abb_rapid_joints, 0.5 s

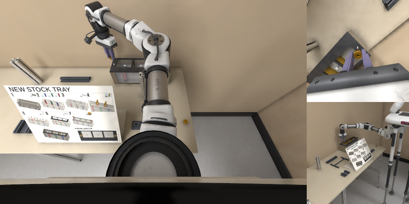R joints 7 99 -93 59 -80 92 -97, 845 252 169, 0 0 -100, 51 86 0, 24. Torso joints 685. Base. Head 0 57. Camera 240 0 613, 54 0 -84, 0 -100 0
MoveAbsJ [7.3,99.2,-92.6,59.4,-80.4,92.5,-97.0], vmax, fine, tool0;
g_MoveTo 24.1;
Set_torso [685.3];
Set_base [0.0,0.0,0.0];
Set_head [0.0,57.3];

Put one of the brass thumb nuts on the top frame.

MoveAbsJ [7.8,98.7,-93.0,60.5,-81.1,91.4,-96.4], vmax, fine, tool0;
g_MoveTo 0.0;
